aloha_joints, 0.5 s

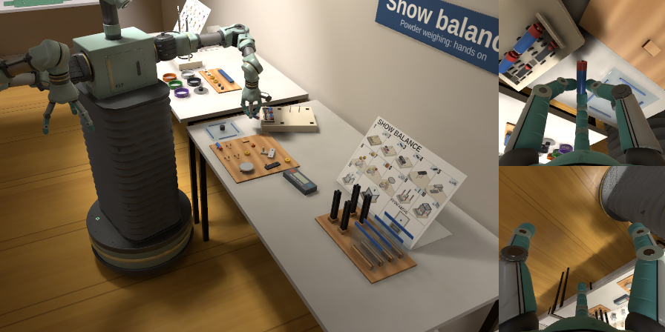R joints 124 68 -93 124 -113 134 100, 339 -328 304, 0 0 -100, 0 100 0, 142, tips 0 -82 147, 71 41 147, -71 41 147. L joints 98 84 -109 117 -127 103 -42, 336 470 73, -8 6 -100, 74 -67 -10, 11, tips 0 14 146, 14 -8 146, -10 -5 145. Torso joints 285. Base. Camera 1681 -693 1029, -62 53 -58, 64 77 2
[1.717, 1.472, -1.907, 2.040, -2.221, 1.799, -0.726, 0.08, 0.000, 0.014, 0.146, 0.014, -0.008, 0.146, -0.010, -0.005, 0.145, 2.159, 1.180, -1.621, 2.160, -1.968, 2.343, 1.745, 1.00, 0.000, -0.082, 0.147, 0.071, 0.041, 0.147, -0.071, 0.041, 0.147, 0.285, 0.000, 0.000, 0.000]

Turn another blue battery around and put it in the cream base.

[1.711, 1.647, -1.854, 1.823, -2.290, 1.882, -1.974, 0.00, 0.000, 0.007, 0.143, 0.008, -0.002, 0.142, -0.006, -0.003, 0.143, 2.159, 1.179, -1.622, 2.159, -1.969, 2.343, 1.745, 1.00, 0.000, -0.082, 0.147, 0.071, 0.041, 0.147, -0.071, 0.041, 0.147, 0.285, 0.000, 0.000, -0.001]
